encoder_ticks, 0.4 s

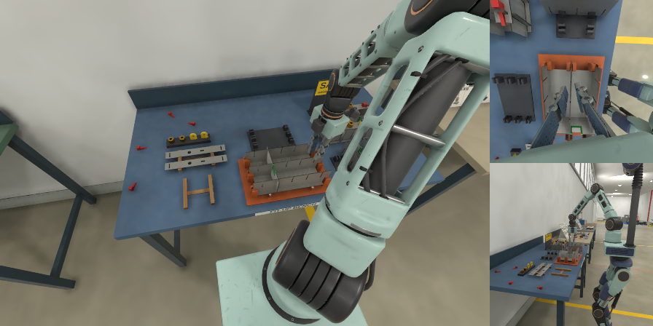R joints 46 31 18 112 -15 39 56, 418 -229 136, 0 0 -100, -96 -28 0, 20. Torso joints 402. Base. Camera -8 120 729, 58 -12 -81, -20 -98 0
2566,2404,2257,3324,1877,2491,2683,20,402,0,0,2048

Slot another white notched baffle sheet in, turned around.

2557,2453,2110,3211,1991,2531,2971,20,402,0,0,2048
